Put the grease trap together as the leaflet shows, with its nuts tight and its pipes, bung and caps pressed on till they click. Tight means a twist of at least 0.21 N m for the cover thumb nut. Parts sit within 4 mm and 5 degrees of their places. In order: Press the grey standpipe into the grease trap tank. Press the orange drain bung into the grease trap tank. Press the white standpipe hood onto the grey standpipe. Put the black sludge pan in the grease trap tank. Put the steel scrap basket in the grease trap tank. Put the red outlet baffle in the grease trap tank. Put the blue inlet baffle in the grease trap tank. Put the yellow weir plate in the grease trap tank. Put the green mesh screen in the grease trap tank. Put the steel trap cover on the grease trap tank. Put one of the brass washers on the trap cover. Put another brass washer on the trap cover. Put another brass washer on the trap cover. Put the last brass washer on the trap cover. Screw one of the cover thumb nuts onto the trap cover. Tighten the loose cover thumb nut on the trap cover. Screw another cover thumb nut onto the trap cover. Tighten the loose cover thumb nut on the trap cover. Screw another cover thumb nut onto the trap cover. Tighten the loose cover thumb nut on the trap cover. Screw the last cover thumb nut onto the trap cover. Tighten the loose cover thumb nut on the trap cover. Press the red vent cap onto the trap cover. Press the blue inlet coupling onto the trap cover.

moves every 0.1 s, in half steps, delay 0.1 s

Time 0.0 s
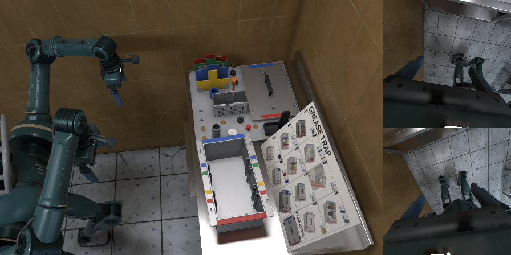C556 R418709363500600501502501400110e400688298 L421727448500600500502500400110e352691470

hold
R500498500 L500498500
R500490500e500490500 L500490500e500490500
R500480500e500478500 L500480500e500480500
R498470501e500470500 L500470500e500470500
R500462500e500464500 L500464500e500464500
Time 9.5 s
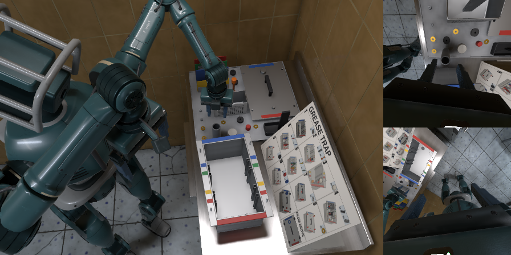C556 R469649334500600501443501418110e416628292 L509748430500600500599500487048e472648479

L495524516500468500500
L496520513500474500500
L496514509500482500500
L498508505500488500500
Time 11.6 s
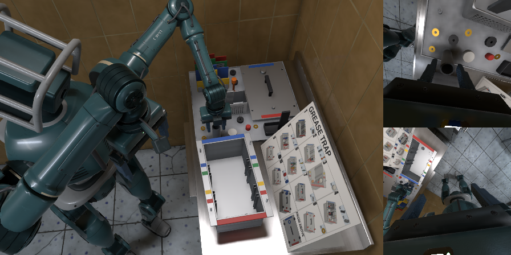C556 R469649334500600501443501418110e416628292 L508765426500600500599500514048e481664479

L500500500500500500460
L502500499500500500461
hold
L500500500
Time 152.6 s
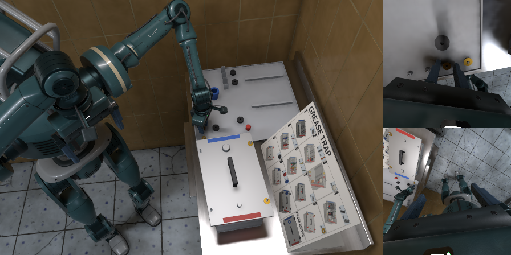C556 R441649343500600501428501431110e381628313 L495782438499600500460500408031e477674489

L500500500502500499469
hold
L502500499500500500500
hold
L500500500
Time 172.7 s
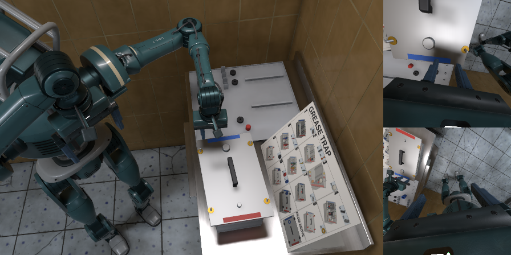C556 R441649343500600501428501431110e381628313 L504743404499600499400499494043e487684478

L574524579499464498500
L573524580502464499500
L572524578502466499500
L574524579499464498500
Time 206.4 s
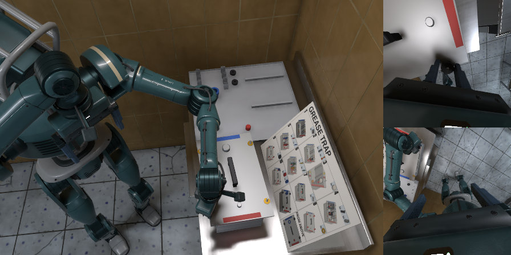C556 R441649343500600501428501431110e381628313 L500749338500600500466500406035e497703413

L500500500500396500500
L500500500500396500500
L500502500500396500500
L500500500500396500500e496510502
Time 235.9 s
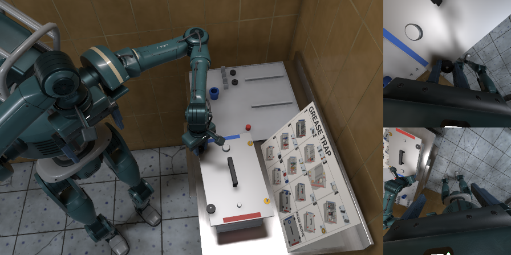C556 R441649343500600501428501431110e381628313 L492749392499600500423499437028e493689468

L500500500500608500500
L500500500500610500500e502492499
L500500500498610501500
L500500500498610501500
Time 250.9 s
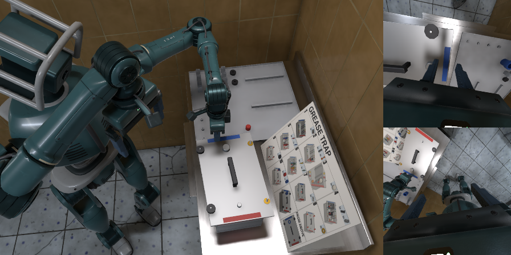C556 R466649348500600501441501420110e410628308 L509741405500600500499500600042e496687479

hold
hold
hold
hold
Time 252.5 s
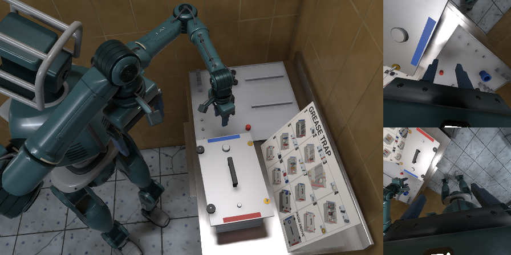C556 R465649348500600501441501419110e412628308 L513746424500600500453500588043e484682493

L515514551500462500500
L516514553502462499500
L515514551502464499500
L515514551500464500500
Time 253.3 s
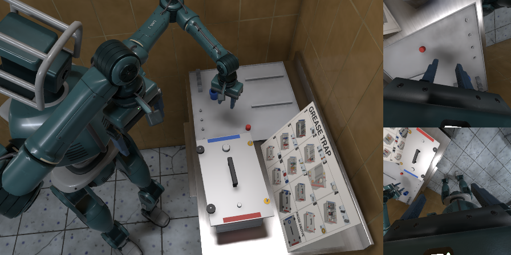C556 R465649348500600501441501419110e412628308 L520753447500600500413500549043e472675501

L516514553500464500500e482498509
L516514553500462500500
L515514551500462500500
L513514552500464500500
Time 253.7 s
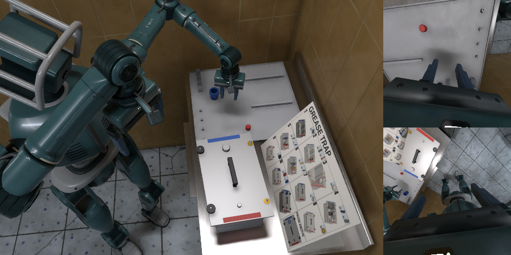C556 R465649348500600501441501419110e412628308 L524756459500600500402500522043e468674503

L515514551500464500500
L515514551502464499500
L516514553502462499500
L516514553500462500500
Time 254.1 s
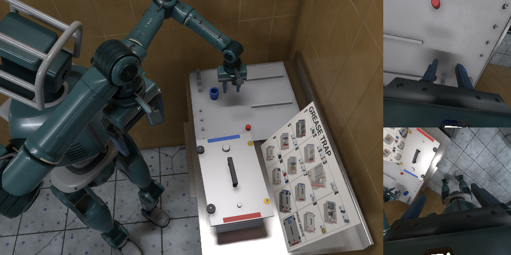C556 R465649348500600501441501419110e412628308 L527759470500600500400500494043e466672503

L515514551500462500500
L513514552500462500500
L515514551500464500500
L516514553500464500500
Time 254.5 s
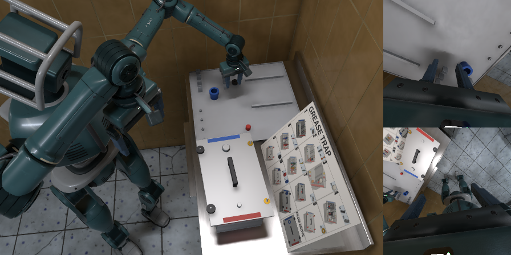C556 R465649348500600501441501419110e412628308 L530762482500600500406500466043e466672503

L515514551500464500500
L515514551500462500500
L515514551500462500500
L515514551502464499500
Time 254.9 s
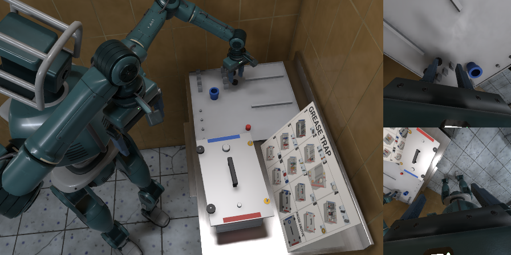C556 R465649348500600501441501419110e412628308 L533766493500600500420499440043e468673503

L516514553502464499500
L515514551500464500500
L515514551500462500500
L512514550500464500500
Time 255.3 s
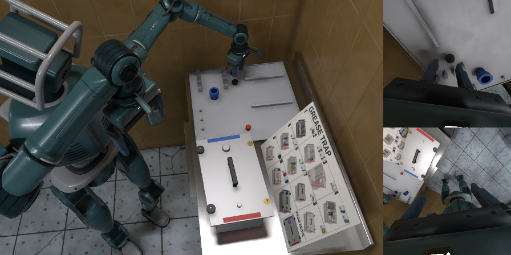C556 R465649348500600501441501419110e412628308 L537769504500600500440500420043e471675501

L513512543500468500500
L509510536502474499500
L507512521502484499500
L503514510
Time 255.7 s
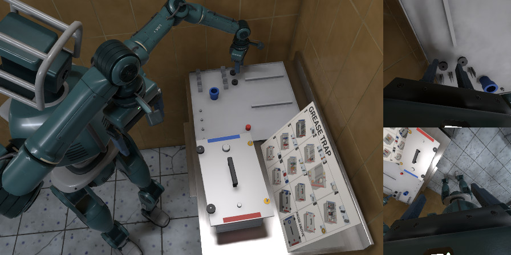C556 R465649348500600501441501419110e412628308 L539771512500600500458500409043e475678499

L502510504
L501506502500500500500
hold
hold
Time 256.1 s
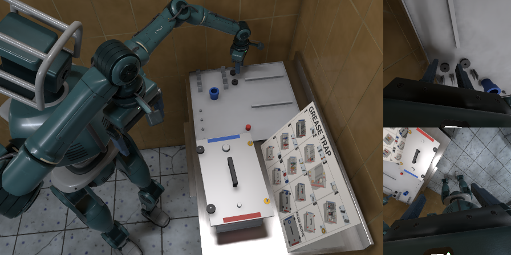C556 R465649348500600501441501419110e412628308 L540773514500600500460500408043e477679498

hold
L491510505
L480520508
L471532513
L468538516
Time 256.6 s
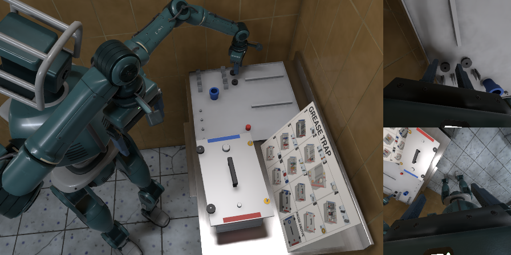C556 R465649348500600501441501419110e412628308 L538776515500600500460500408043e476679498

L479534511499500498500
L493524504
L498516501
L500508500
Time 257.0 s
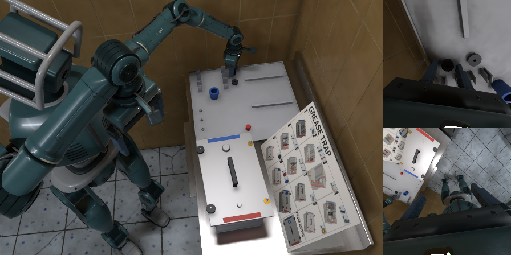C556 R465649348500600501441501419110e412628308 L533782517500600500460500408043e477680498

hold
L500500500
L500500500500500500460
L500500500500500500460
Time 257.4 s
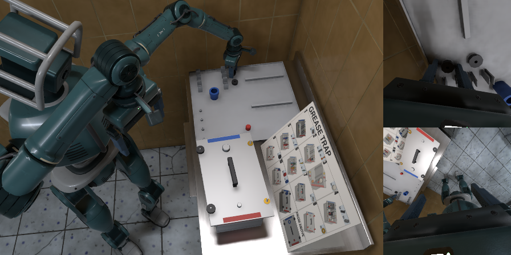C556 R465649348500600501441501419110e412628308 L533784517500600500460500408043e478681498

L500500500500500500461
hold
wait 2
L500498500
L500486500
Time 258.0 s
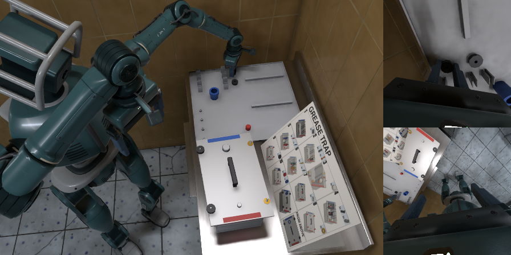C556 R465649348500600501441501419110e412628308 L533784517500600500460500408028e478681498

L499470498
L498446492
L500428478e458474524
L503434449
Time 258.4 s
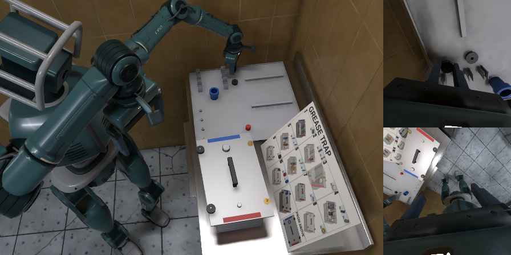C556 R466649348500600501441501419110e412628308 L533777516501600500460500408028e474677500

L506452420
L507464404
L509470399
L509472399499498503500
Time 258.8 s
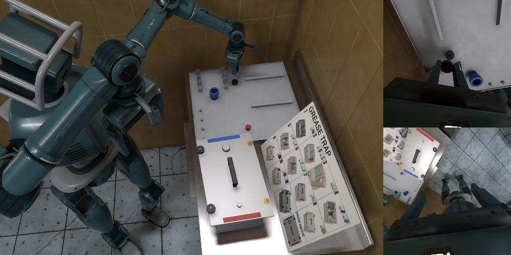C556 R465649348500600501441501419110e412628308 L534765501501600500460501408028e468672503

L507474400
L507474400
L509472399
L509472399
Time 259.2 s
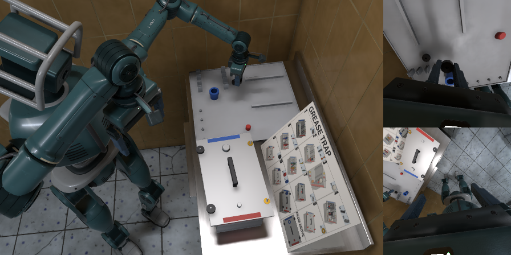C556 R465649348500600501441501419110e412628308 L535759479500600500461500408028e470673501

L507472400
L509472399
L509472399
L507472400
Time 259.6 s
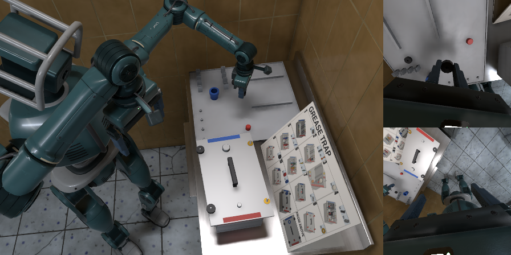C556 R465649348500600501441501419110e412628308 L537753456500600500461500408028e477677498

L508472402
L507472400
L508472397
L509472399e557522439
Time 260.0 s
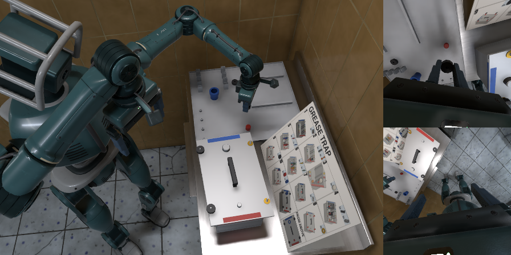C556 R465649348500600501441501419110e412628308 L539746434500600500461500408028e487684490

L509474399
L507478400
L506484402
L508490415
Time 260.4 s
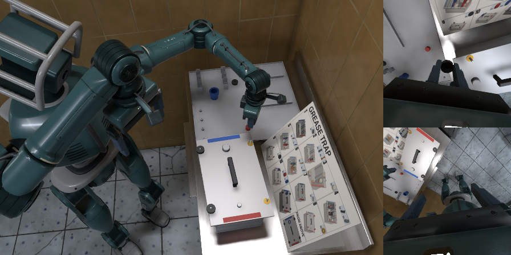C556 R465649348500600501441501419110e412628308 L540740412500600500461500408028e499689476

L505498436500498500500
L503510462
L502518486
L499516498
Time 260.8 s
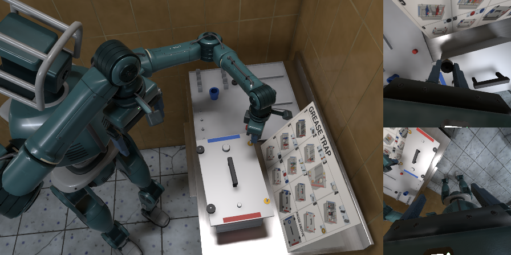C556 R465649348500600501441501419110e412628308 L541740397500600500462500407028e505691464

L500508500
hold
L500500500
hold
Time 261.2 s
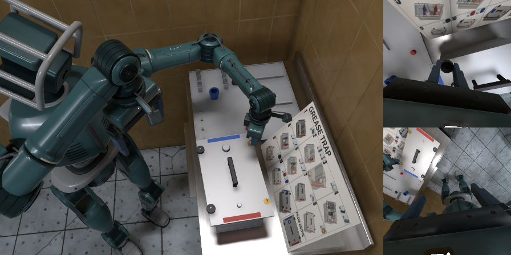C556 R465649348500600501441501419110e412628308 L541742397500600500462500408028e505692463

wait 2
L498500501
L493502504
L489502505
L488502504
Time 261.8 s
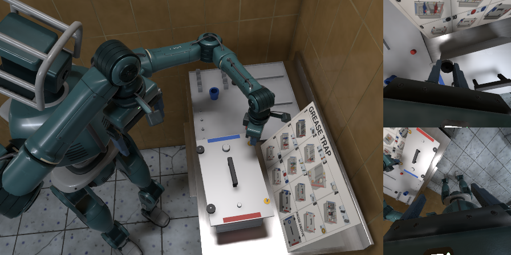C556 R465649348500600501441501419110e412628308 L540742397500600500462500408028e505692464

L490502503
L490502503
L490502503
L493504504
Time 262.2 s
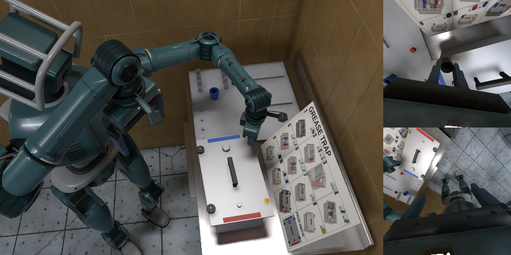C556 R465649348500600501441501419110e412628308 L538743398500600500462500408028e504692466

L496506502
L500508500
L502510499
L500512500
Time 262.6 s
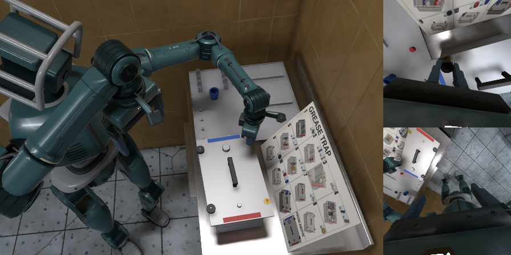C556 R465649348500600501441501419110e412628308 L538744398500600500462500408028e504692467

L500516500
L500520500
L502502499
hold
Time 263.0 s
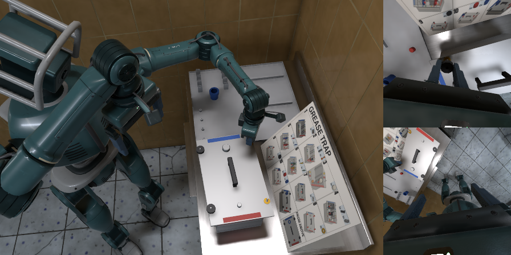C556 R465649348500600501441501419110e412628308 L537744398501600499462500408027e504693467

hold
L498498501
hold
hold
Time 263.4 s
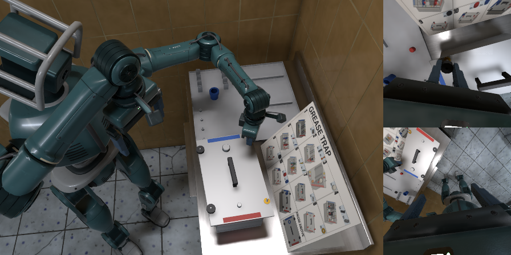C556 R465649348500600501441501419110e412628308 L538744398500600500462500408027e504693466

L504494498
L507488496
L514490493
L518496491
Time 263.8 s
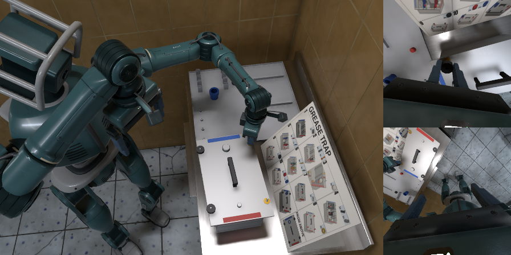C556 R465649348500600501441501419110e412628308 L539743398500600500462500408027e504692466

L515500494
L509500495
hold
hold
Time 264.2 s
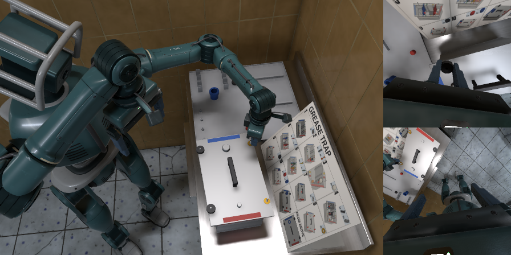C556 R465649348500600501441501419110e412628308 L542742396500600500462500408027e505693463

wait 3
L498500501
L493502504
L489504505
L489504505501500502500
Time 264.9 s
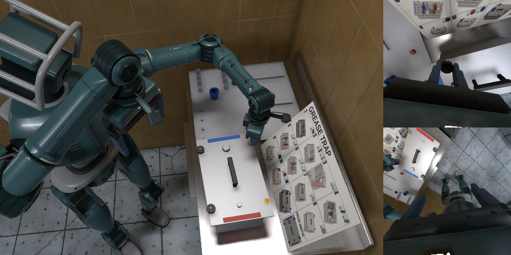C556 R465649348500600501441501419110e412628308 L540743397500600500462500408027e505693464

L491502505
L491502505
L490504503
L495504503
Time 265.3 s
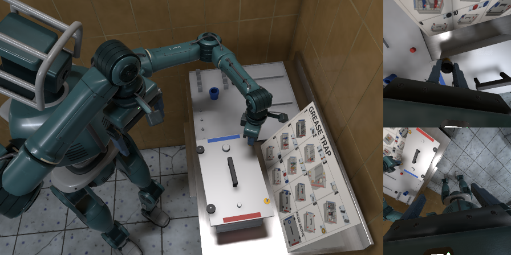C556 R465649348500600501441501419110e412628308 L538743398499600500462500408027e504693465

L498506501
L500508500
L500510500
L500512500
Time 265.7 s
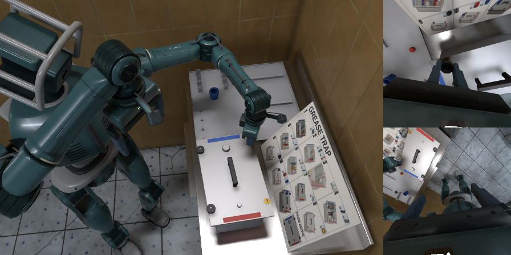C556 R465649348500600501441501419110e412628308 L538745398499600500462500408027e504693466

L500512500
L500512500
L500510500
L500510500
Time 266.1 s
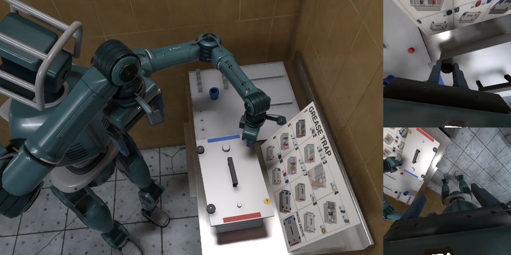C556 R465649348500600501441501419110e412628308 L538747398499600500462500408027e504694466

L500508500
hold
hold
hold
L500502500500546500507
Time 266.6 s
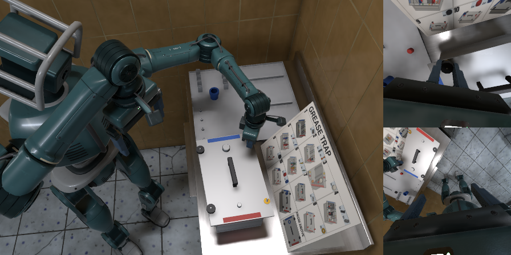C556 R465649348500600501441501419110e412628308 L538748398499600500462500408027e504694466

L500504500500590500500
L501504502498606501500
L501504502498608501500e501490502
L501502502500606500500
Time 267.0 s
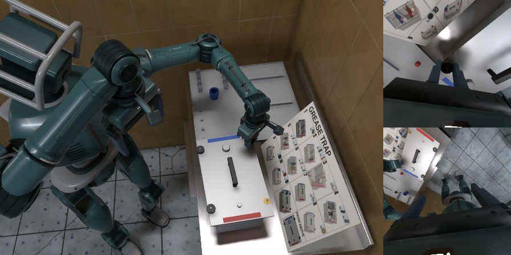C556 R465649348500600501441501419110e412628308 L538748398499600500420499440027e504694466

L501502502500608500500
L501504502499608498500
L501504502497608499500
L501502502498606501500
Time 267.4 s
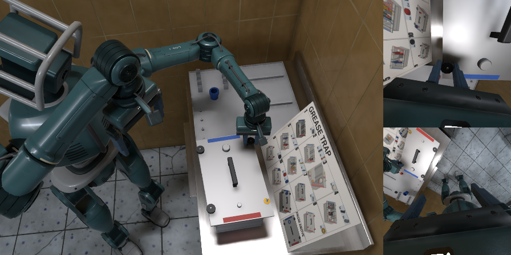C556 R465649348500600501441501419110e412628308 L538748398499600500400499506027e504693466

L501502502500606500500
L501502502500606500500
L501502502499606498500e502492499
L503502501499608498500
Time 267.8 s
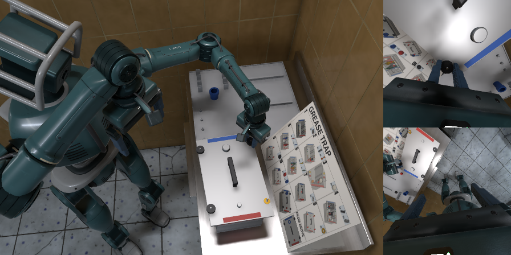C556 R465649348500600501441501419110e412628308 L538748398499600500443499582027e504693466

L503502501498608501500
L503502501498604501500
L503502501497606499500
L503502501497606499500
